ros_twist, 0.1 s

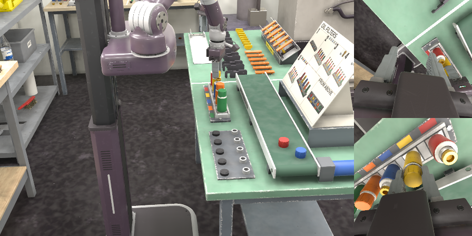R 337 192 976, 0 -1 -100, 40 92 -1, 33. L 321 410 1111, 1 1 -100, 64 -77 0, 57. Base. Camera 112 -1519 1683, 2 88 -47, 100 -4 -4

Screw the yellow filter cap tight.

right_twist: {linear: {x: 0.004, y: 0.001, z: 0.002}, angular: {x: -0.02, y: -0.01, z: 0.02}}
right_gripper: {position: 0.000}
left_twist: {linear: {x: 0.000, y: 0.000, z: 0.000}, angular: {x: 0.00, y: 0.00, z: 0.00}}
left_gripper: {position: 0.057}
cmd_vel: {linear: {x: 0.000, y: 0.000}, angular: {z: 0.00}}
